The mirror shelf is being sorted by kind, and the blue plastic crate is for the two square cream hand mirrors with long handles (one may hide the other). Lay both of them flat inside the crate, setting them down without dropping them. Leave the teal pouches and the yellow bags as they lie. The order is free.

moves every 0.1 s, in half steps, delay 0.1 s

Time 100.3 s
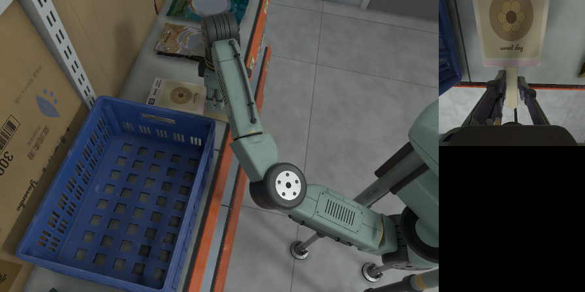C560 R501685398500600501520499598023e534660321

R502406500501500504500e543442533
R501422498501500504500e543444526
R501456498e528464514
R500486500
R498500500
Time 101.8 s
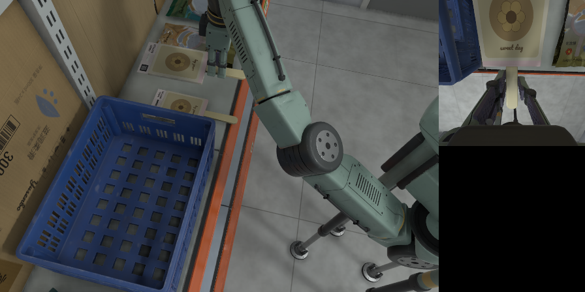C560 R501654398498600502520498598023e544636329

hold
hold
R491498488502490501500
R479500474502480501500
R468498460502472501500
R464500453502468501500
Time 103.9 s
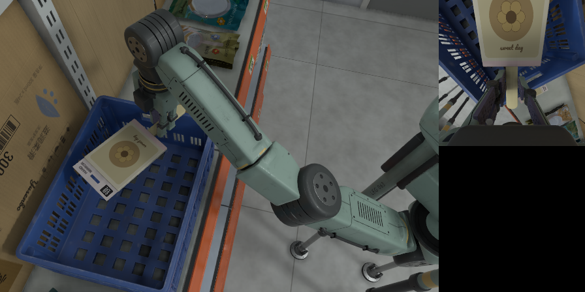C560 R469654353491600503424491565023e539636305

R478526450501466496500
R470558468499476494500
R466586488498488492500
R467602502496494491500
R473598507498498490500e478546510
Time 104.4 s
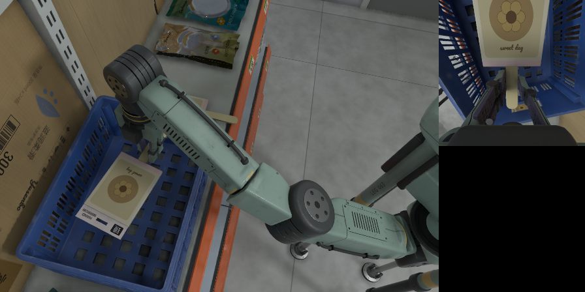C560 R462665343495600501410495543023e535642299

R471592509e480542511
R469580509e482538511
R471568509e486534510
R477560506e485530508
R483550504498500500500e491526506
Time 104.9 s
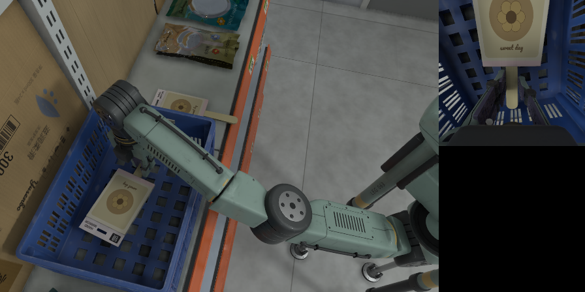C560 R454688345500600500410500543023e530653302

R487540505e493518506
R491530504e497516503
R494522501e498510499
R498512500
hold
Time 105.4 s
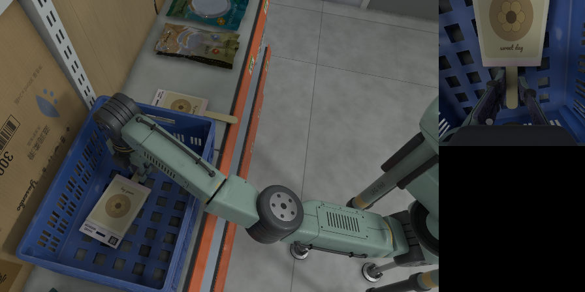C560 R451698346500600499410500543023e528658304

hold
hold
R500500500502500500525
hold
R500500500500500500500
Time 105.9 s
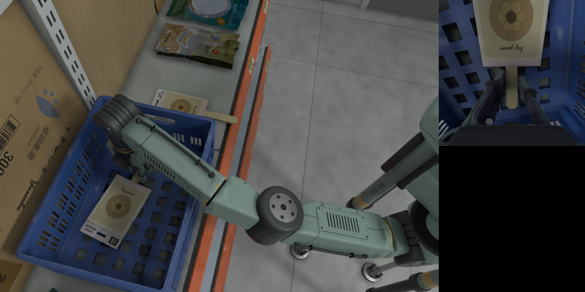C560 R451698346500600500410500543027e528658303

hold
hold
hold
hold
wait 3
R505474497
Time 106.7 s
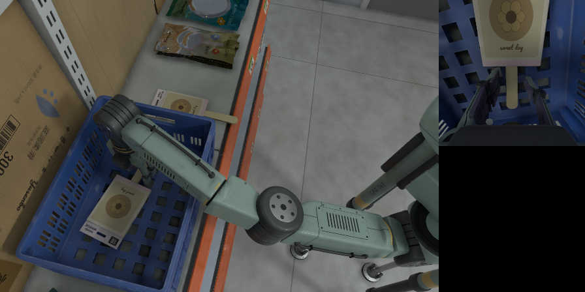C560 R451698346500600500410500543048e528658303

R513446495
R525418494500504502500
R531408492500510502500
R535400490499516504500
R535396492499522504500e529444493
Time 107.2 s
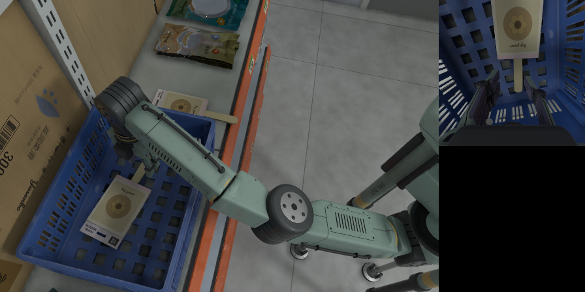C560 R456681344499600500412499547048e531651302

R539398499501528506500
R542402510501532504500
R543422526501534504500
R544438545499536502500
R541460558499538502500
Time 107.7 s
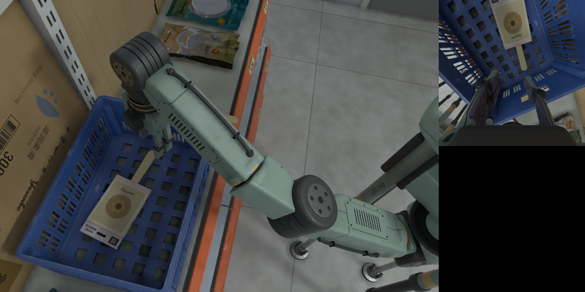C560 R467657347494600502428494569048e537638301

R538472571500538500500
R537486575500538500500
R541494583498538500500e511494545
R546498588498538500500e511494545
R548500587500536500500e511496545
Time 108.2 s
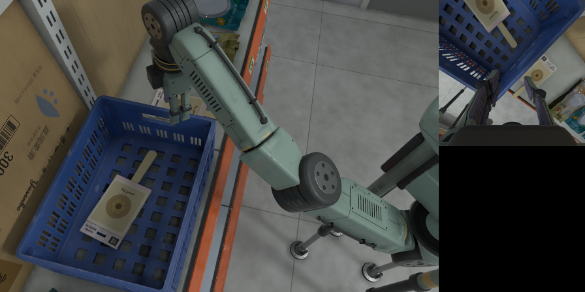C560 R478652367494600503456495590048e540636311

R552500586500538500500e509500539
R557502583500538500500e508500535
R560510576500536500500e506502523
R558526570498536500500
R549552556498536499500
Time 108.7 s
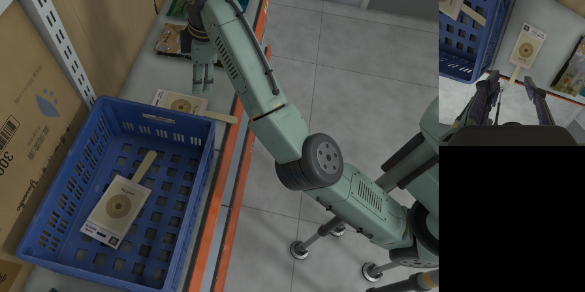C560 R492653388494600504488496599048e542635321

R537576541497536497500
R524594521497532495500
R512602507497528495500e468542471
R507600502497522495500e473540472
R502590500497518495500e476538479
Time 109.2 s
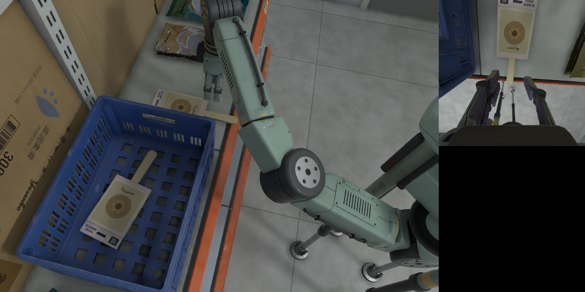C560 R500675396498600501517499598048e536644318

R500574500499512496500
R500560500500506498500
R500544500
R498528499
R500516498
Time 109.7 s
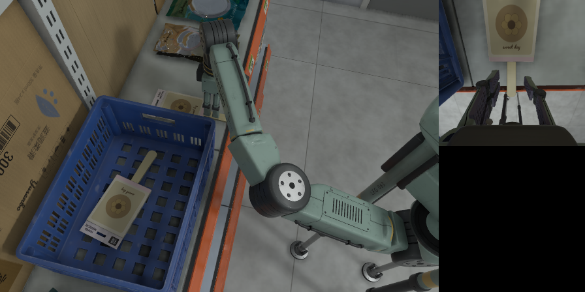C560 R500692396500600500525500597048e531652314

R500506500
hold
hold
hold
R500520500
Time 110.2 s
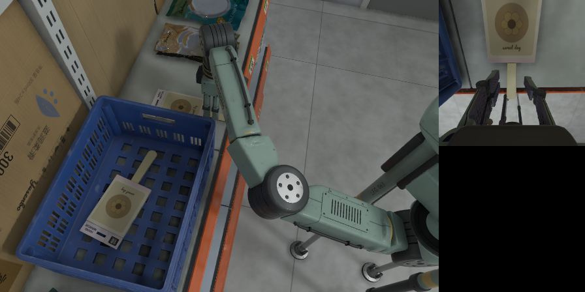C560 R500693396500600500525500597048e531653314

R502540500
R501544498e493514489
R500530498500500500465
R500518498
R498508500
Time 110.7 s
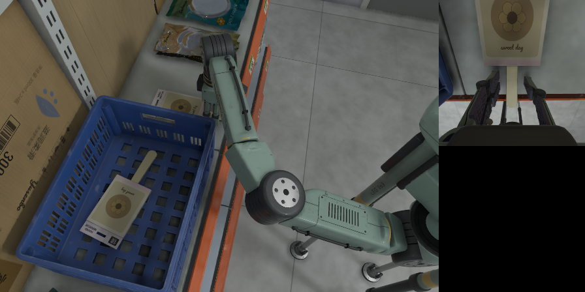C560 R500701396500600500525500597045e530656312

R498504500
hold
hold
hold
R500478500
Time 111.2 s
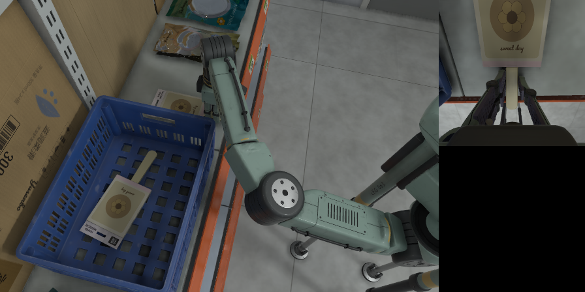C560 R500702396500600500525500597023e529657312

R500452500
R502424500
R501406498500500502500e520454516
R502394500e528446522
R500388500501500504500e531448527
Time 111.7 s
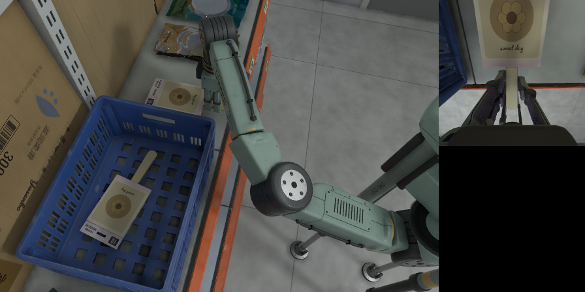C560 R500685395500600500525500597023e532651314

R499390502503500503500e533454533
R498394500e535456541
R500404500500500502500e537460542
R502424500501500504500
R502458500
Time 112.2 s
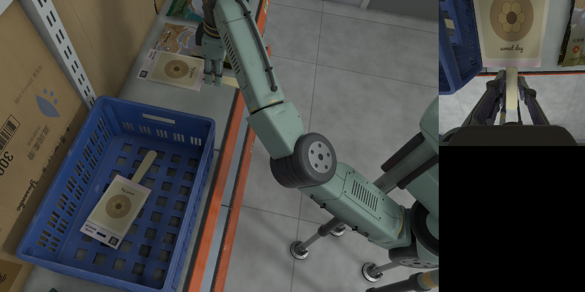C560 R500658395498600502525498597023e541639324

R500486500
hold
hold
R495500487500490500500
R487502472500480500500
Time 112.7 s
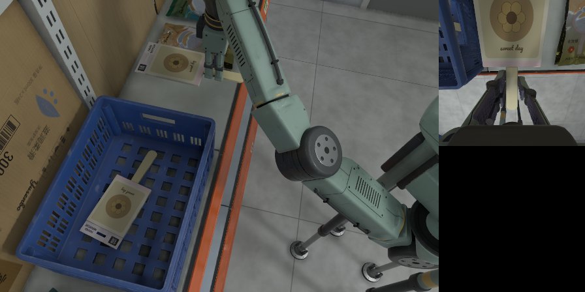C560 R500654395497600502524498597023e543636326

R481502455502472500500
R479502449502466500500
R478500444500462498500
R476500444500462498500
R476500444500462500500e497492453
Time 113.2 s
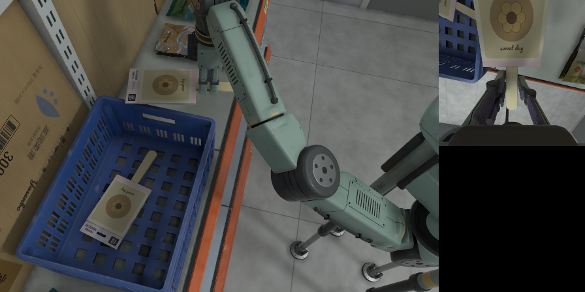C560 R495655383497600502495498600023e540636316

R478500442500462500500e501490452
R480498441500462500500
R478498444500462500500
R476498444500462500500
R476500444500462500500
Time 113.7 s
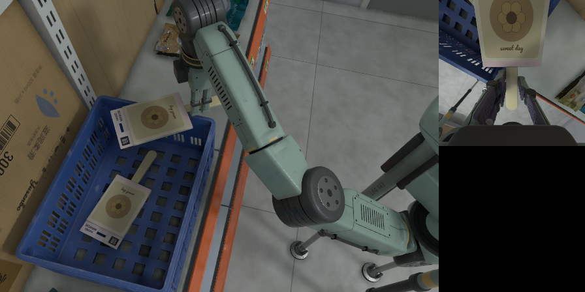C560 R489655368497600501461498592023e540635304

R478500444500462500500
R479500446500462500500
R478498444500460498500
R476498444500462498500
R477500446500462500500
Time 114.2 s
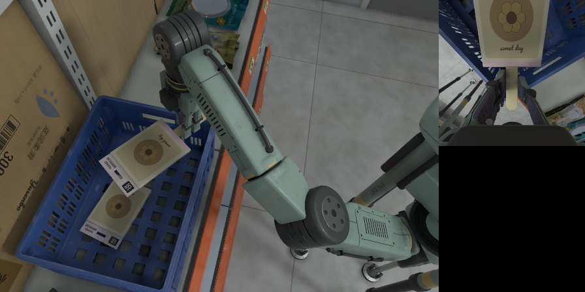C560 R483654353498600501431498573023e540635295

R479502446500462500500
R478500442500462500500
R478500442500462500500
R478502444500462500500
R478508444500462500500
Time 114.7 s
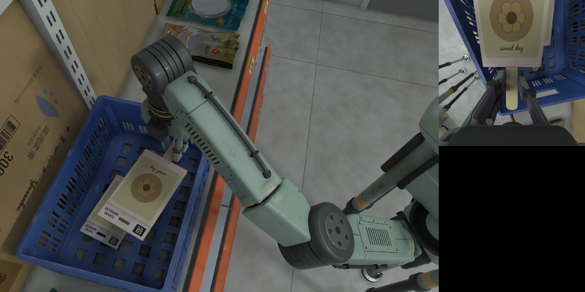C560 R477655339498600501411498545023e540635288

R479534449500466498500e502508465
R483564457500472498500e498518451
R492590475498484499500e494530448
R498602492500494498500e492538450
R502602500500500498500e490540459
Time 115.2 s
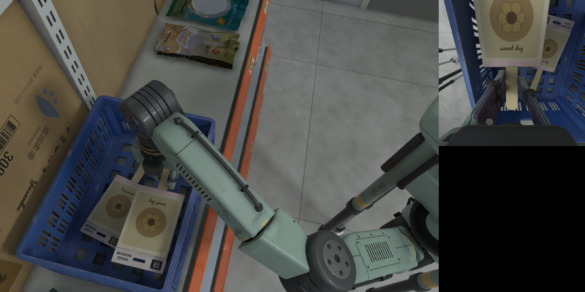C560 R473670328499600500403499522023e540639277

R502592500e492538465
R500580500e493532473
R500570500e493528479
R500558500e496524483
R500546500e497520486
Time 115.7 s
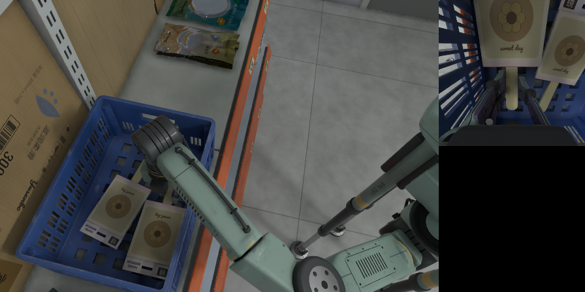C560 R473692328500600500403500523023e538648268

R500534500e496514493
R500524500
R500512500
hold
hold
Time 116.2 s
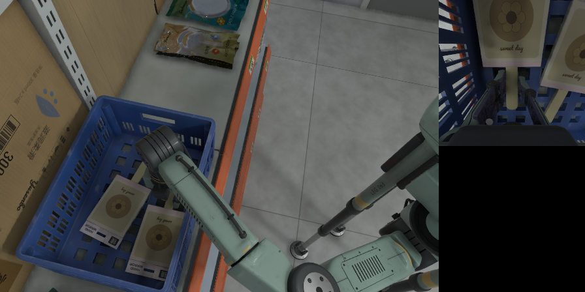C560 R473699328500600499403500523023e537652266

R498500500502500500525
hold
R500498500
hold
hold
hold
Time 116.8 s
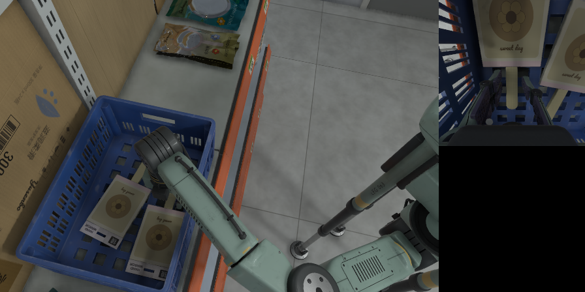C560 R473698328500600500403500523043e537652266

hold
hold
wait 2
R500472500
R500442502
R500412502e509460527
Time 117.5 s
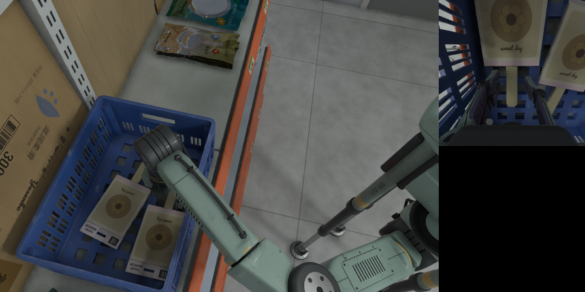C560 R473695328500600500403500523048e537651267

R500396502e510452535
R500390500499500502500e511452538
R500388500499500504540e513454538
R506388499501500506540e516454533
R520394497501500506540
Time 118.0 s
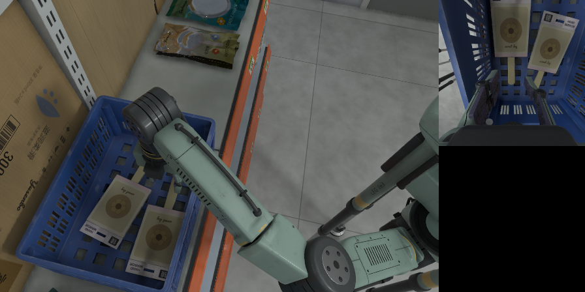C560 R473667328498600501403498523051e540640275

R551420490499500506540e527470483
R578444483499500504540e533482449
R591472476500498502540e536492427
R587492479500500498540e537496431
R574504482500500498500
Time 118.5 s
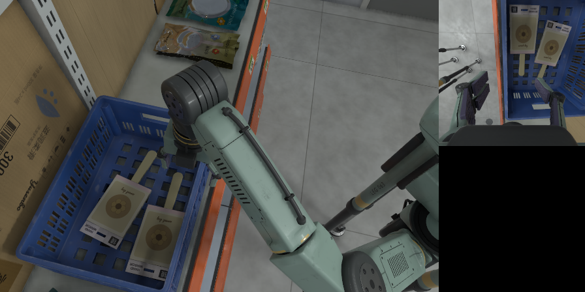C560 R490651325494600501403494522093e548633268

R554504487
R531502492
hold
hold
hold
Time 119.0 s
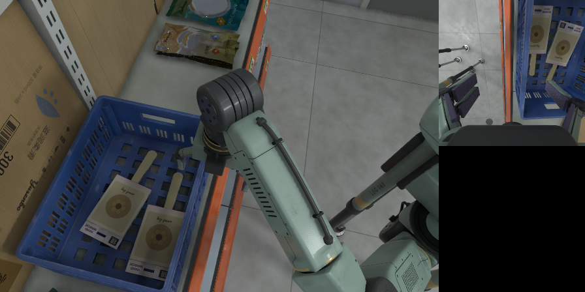C560 R499652323494600501403494522120e553632259

hold
hold
hold
hold
hold
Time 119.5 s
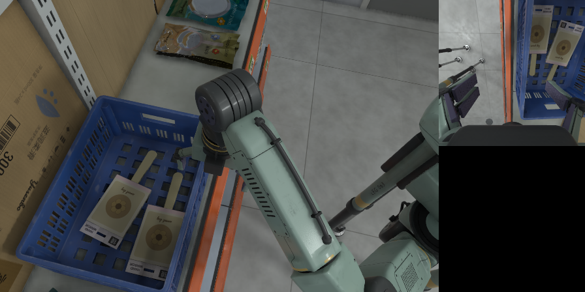C560 R499652323495600501403494522120e553632260

hold
hold
